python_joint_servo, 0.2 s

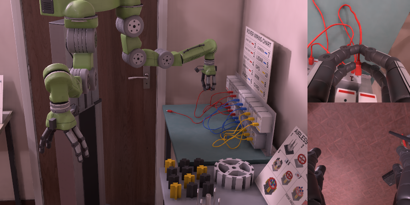R joints 63 6 87 23 111 158 44, 296 -617 297, 0 0 -100, 100 7 0, 126, tips 18 -74 147, 18 74 147, -18 74 147, -18 -74 147. L joints 54 8 60 35 46 -128 -53, 380 600 153, 1 1 -100, -71 71 -1, 0, tips 18 5 145, 18 -3 145, -18 -12 146, -18 11 146. Torso joints 822. Base. Camera 1062 -1501 918, -41 83 -37, 89 45 1
right.servo_j([1.099, 0.100, 1.524, 0.408, 1.937, 2.763, 0.767])
right.gripper.move(0.126)
right.move_thumb(0.018, -0.074, 0.147)
right.move_index(0.018, 0.074, 0.147)
right.move_middle(-0.018, 0.074, 0.147)
right.move_ring(-0.018, -0.074, 0.147)
left.servo_j([0.936, 0.138, 1.049, 0.610, 0.806, -2.234, -0.924])
left.gripper.move(0.000)
left.move_thumb(0.018, 0.005, 0.145)
left.move_index(0.018, -0.003, 0.145)
left.move_middle(-0.018, -0.012, 0.146)
left.move_ring(-0.018, 0.011, 0.146)
torso.move(0.822)
base.move(0.000, 0.000, 0.000)

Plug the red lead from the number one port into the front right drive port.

right.servo_j([1.099, 0.099, 1.525, 0.409, 1.937, 2.763, 0.768])
left.servo_j([0.927, 0.219, 0.980, 0.600, 0.806, -2.217, -1.081])
left.move_thumb(0.018, -0.022, 0.127)
left.move_index(0.018, 0.033, 0.117)
left.move_middle(-0.018, 0.030, 0.117)
left.move_ring(-0.018, -0.030, 0.117)
